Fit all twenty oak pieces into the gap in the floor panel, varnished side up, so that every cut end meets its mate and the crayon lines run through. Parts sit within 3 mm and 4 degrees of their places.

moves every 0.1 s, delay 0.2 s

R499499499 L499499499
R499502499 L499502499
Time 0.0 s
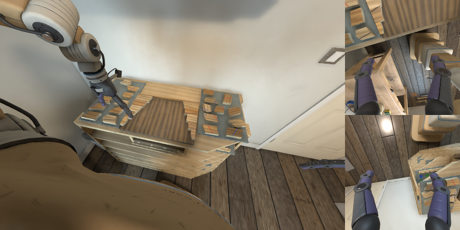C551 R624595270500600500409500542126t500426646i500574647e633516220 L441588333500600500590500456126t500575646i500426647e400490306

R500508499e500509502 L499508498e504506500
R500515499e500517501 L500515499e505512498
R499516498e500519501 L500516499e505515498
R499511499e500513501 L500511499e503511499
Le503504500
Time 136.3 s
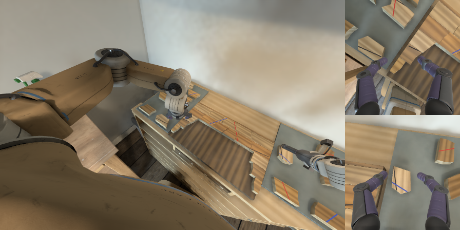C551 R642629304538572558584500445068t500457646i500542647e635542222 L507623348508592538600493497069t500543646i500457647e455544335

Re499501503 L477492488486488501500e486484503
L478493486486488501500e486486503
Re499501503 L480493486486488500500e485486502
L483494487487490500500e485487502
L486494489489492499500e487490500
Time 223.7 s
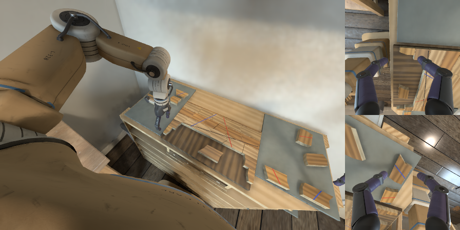C551 R655623261500600500488500401068t500458646i500542646e635530212 L488618336500600500544500590068t500543646i500458646e443524338

B500494572
B500494570
B500495563
B500496554
B500497543
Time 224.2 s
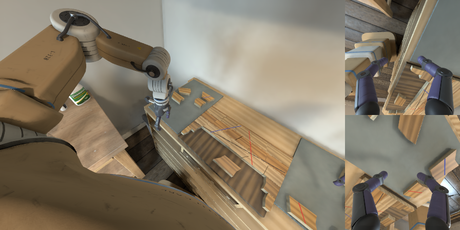C551 R655623261500600500488500401068t500458646i500542646e635530211 L489618336500600500544500590068t500543646i500458646e443524338

B500498529
B500499515
hold
hold
R505498500500501500500 B500500500
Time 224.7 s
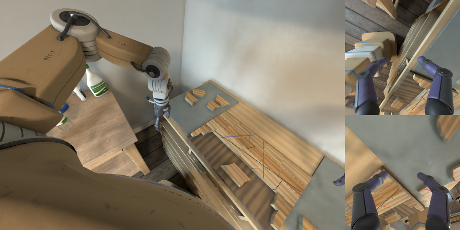C551 R656623261500600500488500401068t500458646i500542646e636530214 L489618336500600500544500590068t500543646i500458646e441524336

R513498498500502499500
R521500486500505499500
R527502472500508500500
R532504460500511500500
R534505454500512499500
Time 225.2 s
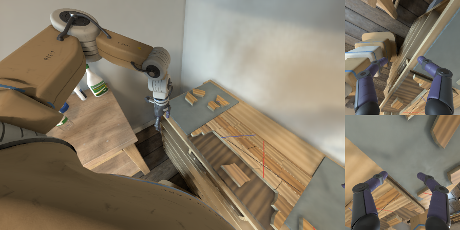C551 R663624257500600500483500402068t500457646i500542646e636530215 L489618336500600500544500590068t500543646i500458646e441524336

R533505453500512499500
R532504455500512499500e501515496
R525503462499510499500
R516503472499508499500
R509503483
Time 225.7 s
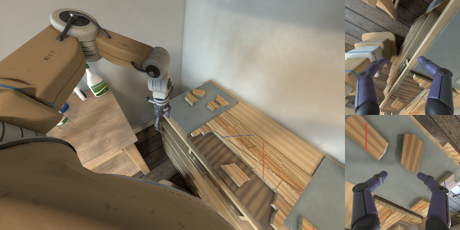C551 R682627233500600500462500408068t500458646i500542646e637535208 L488618337500600500544500590068t500543646i500458646e440524336

R503502491500502500500
R500502496
hold
hold
R497498500500500499500
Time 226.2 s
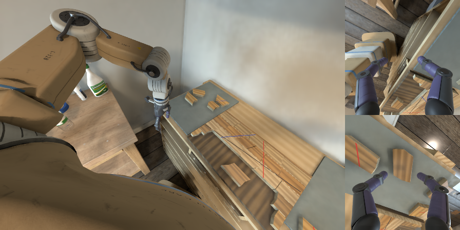C551 R686629227499600500456500410068t500458646i500542646e637539210 L488618337500600500544500590068t500543646i500458646e440524336

hold
R498498499
hold
hold
R498503499
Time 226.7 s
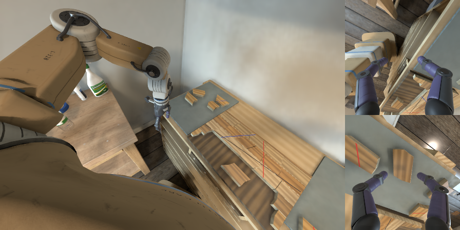C551 R686630227500600500456500410068t500458646i500542646e637539209 L488618337500600500544500590068t500543646i500458646e440524336

R498508498
R498513498
R498517498
R499518498
R500516499
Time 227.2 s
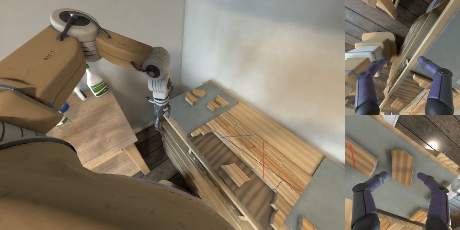C551 R686635226500600500456500410068t500458646i500542646e637542210 L488618337500600500544500590068t500543646i500458646e440524336

R499512499
R498508499
hold
hold
hold
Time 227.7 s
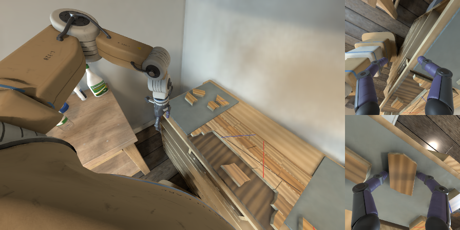C551 R687643226500600500456500410068t500458646i500542646e635549214 L488618336500600500544500590068t500543646i500458646e440524336

Rt500506500i500494500
Rt500512500i500488500
Rt500512500i500488500
Rt500502500i500496500
Rt500506499i500488498
Rt500513497i500478495
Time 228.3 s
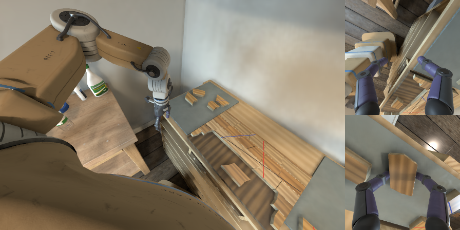C551 R687643226500600500456500410054t500465646i500535647e635549214 L488618336500600500544500590068t500543646i500458646e440524336

Rt500517496i500474493
Rt500517496
Rt500520495i500473492
R497493500
R496489500
R492484502500498500500
R487481505500494500500
R477481512500488501500
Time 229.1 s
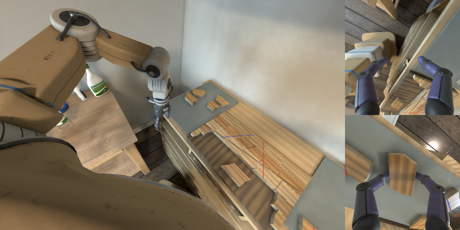C551 R686640226500600500456500410051t500466646i500533646e635547213 L488618336500600500544500590068t500543646i500458646e440524336

R466483518500481501500
R456487523500475500500
R449492525500471500500
R447495527500470501500
R448496529500470501500
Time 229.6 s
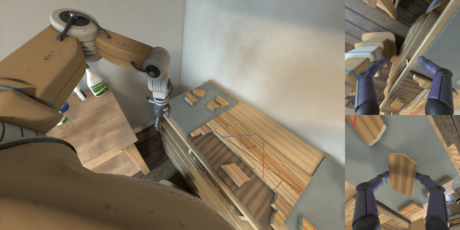C551 R670633236501600500488500401051t500466646i500533646e637538201 L488618337500600500544500590068t500543646i500458646e440524336

R448496531500469501500
R448495531500469501500
R446495532500469501500
R445495531500469501500e499494534
R446496530500469501500e496494539
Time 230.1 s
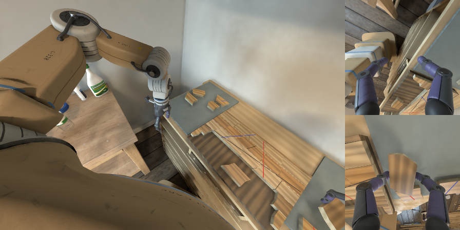C551 R645631250501600500539499408051t500466646i500533646e637536203 L488618337500600500544500590068t500543646i500458646e441524336

R448497530500469501500e493496543
R448497529500470501500
R447495531500469501500
R447496531500469501500
R448497530500470501500
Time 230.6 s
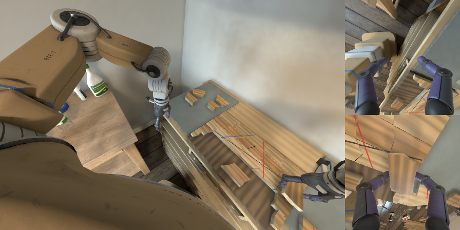C551 R614630268501600500587499450051t500466646i500533646e634534223 L489618336500600500544500590068t500543646i500458646e441524336

R448497530500469501500
R449497530500469500500
R448496530500470500500e462496546
R447495530501470501500
R449495529501471501500
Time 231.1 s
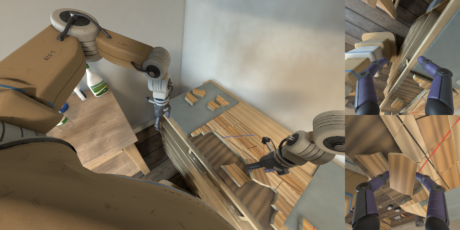C551 R586629285501600499600499506051t500466646i500533646e621533249 L489618336500600500544500590068t500543646i500458646e441524336

R455497526500474500500
R463499521500478500500
R474500514501484501500
R485501508501490501500
R495502503
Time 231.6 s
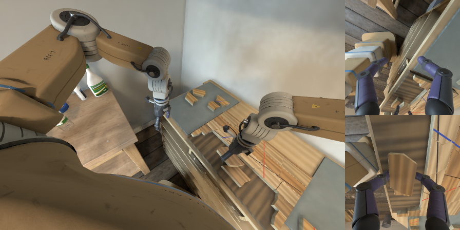C551 R562628298500600499585500552051t500466646i500533646e599532268 L489618336500600500544500590068t500543646i500458646e441524336

R499502501501499500500
R500501499
hold
hold
hold
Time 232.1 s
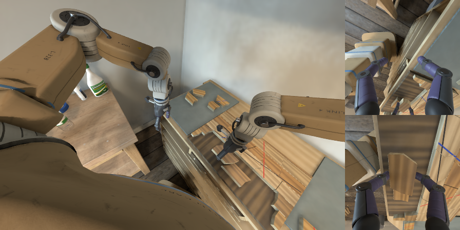C551 R559630300500600500582500557051t500466646i500533646e595533270 L489618336500600500544500590068t500543646i500458646e441524336

hold
hold
R502499498
R503499497
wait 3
R498502500
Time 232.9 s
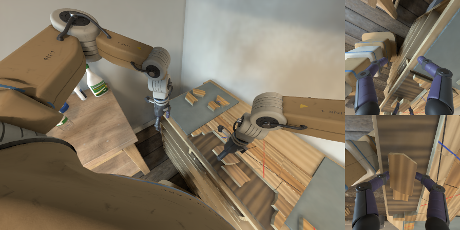C551 R560630300500600500582500557051t500466646i500533646e596533269 L489618336500600500544500590068t500543646i500458646e441524336

R497506501
R496511501
R496514502
R497514501
R499512499
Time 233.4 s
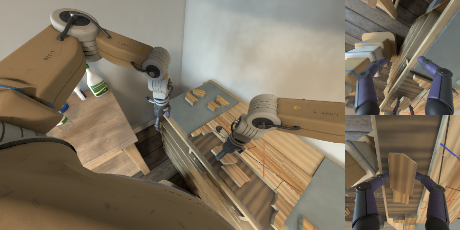C551 R559633301500600500582500557051t500466646i500533646e594535270 L489618336500600500544500590068t500543646i500458646e441524336

R500509498
R500508498
R501505497
R502501497
R502499497
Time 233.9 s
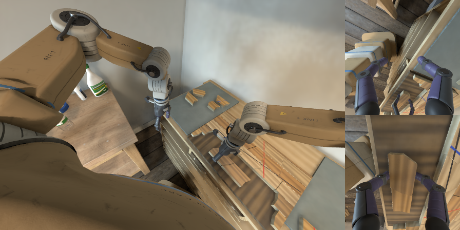C551 R558640301500600500582500557051t500466646i500533646e592540271 L489618336500600500544500590068t500543646i500458646e441524336

R502499497
hold
hold
hold
Rt500510498i500486497
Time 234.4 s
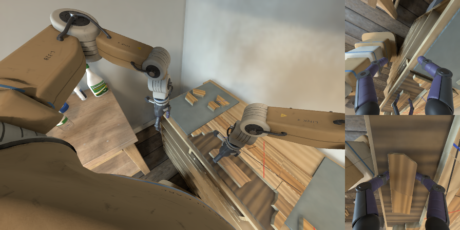C551 R559641301500600500582500557052t500465646i500534646e593541271 L489618336500600500544500590068t500543646i500458646e441524336

R500500499t500501500i500499500
Rt500498500i500502500
Rt500496500i500504500
Rt500492500i500508500
Ri500508500
Rt500496500i500508500
Ri500506500
R500496498
R500492498i500503500
